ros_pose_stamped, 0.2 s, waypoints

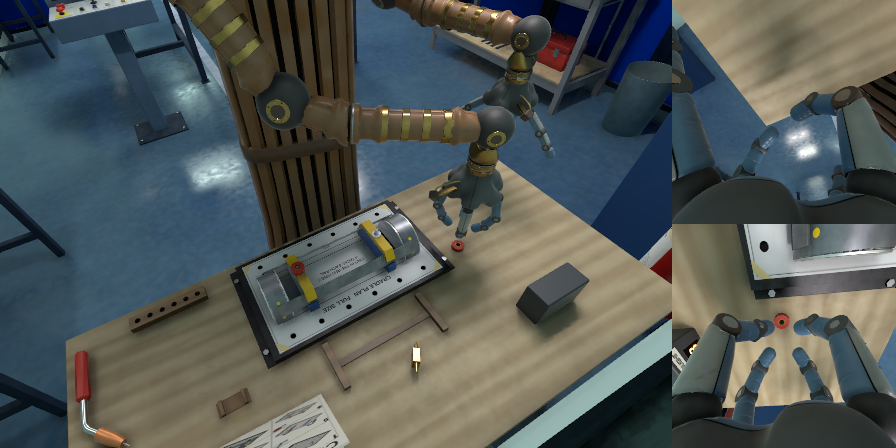R 354 342 103, 0 -1 -100, -82 57 -1, 46, tips 0 -32 179, 32 0 179, 0 33 179, -32 0 178. L 138 542 166, 0 0 -100, 53 -85 0, 31, tips 0 26 162, 146 0 157, 0 -25 163, -145 0 158. Base. Camera 885 -69 813, -65 11 -75, 23 97 -6
right_pose: {position: {x: 0.3545, y: 0.3423, z: 0.1027}, orientation: {x: 0.462, y: -0.887, z: 0.006, w: 0.004}}
right_gripper: {position: 0.0457}
right_thumb: {thumb_x: 0.0000, thumb_y: -0.0324, thumb_z: 0.1786}
right_index: {index_x: 0.0324, index_y: 0.0003, index_z: 0.1790}
right_middle: {middle_x: 0.0000, middle_y: 0.0329, middle_z: 0.1789}
right_ring: {ring_x: -0.0322, ring_y: 0.0001, ring_z: 0.1785}
left_pose: {position: {x: 0.1385, y: 0.5419, z: 0.1664}, orientation: {x: 0.961, y: 0.278, z: 0.000, w: 0.001}}
left_gripper: {position: 0.0314}
left_thumb: {thumb_x: 0.0000, thumb_y: 0.0256, thumb_z: 0.1623}
left_index: {index_x: 0.1459, index_y: -0.0002, index_z: 0.1574}
left_middle: {middle_x: -0.0002, middle_y: -0.0255, middle_z: 0.1629}
left_ring: {ring_x: -0.1454, ring_y: -0.0002, ring_z: 0.1577}
base: {forward: 0.0000, left: 0.0000, turn_left: 0.000}

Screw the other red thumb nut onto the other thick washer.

right_pose: {position: {x: 0.3539, y: 0.3455, z: 0.0882}, orientation: {x: 0.494, y: -0.870, z: 0.000, w: 0.002}}
right_gripper: {position: 0.0453}
right_thumb: {thumb_x: 0.0000, thumb_y: -0.0321, thumb_z: 0.1787}
right_index: {index_x: 0.0320, index_y: 0.0004, index_z: 0.1785}
right_middle: {middle_x: 0.0001, middle_y: 0.0325, middle_z: 0.1780}
right_ring: {ring_x: -0.0324, ring_y: 0.0008, ring_z: 0.1786}
left_pose: {position: {x: 0.1385, y: 0.5414, z: 0.1666}, orientation: {x: 0.961, y: 0.278, z: 0.000, w: 0.001}}
left_gripper: {position: 0.0317}
left_thumb: {thumb_x: 0.0000, thumb_y: 0.0257, thumb_z: 0.1623}
left_index: {index_x: 0.1457, index_y: -0.0002, index_z: 0.1576}
left_middle: {middle_x: -0.0002, middle_y: -0.0257, middle_z: 0.1622}
left_ring: {ring_x: -0.1455, ring_y: -0.0002, ring_z: 0.1576}
base: {forward: 0.0000, left: 0.0001, turn_left: 0.000}
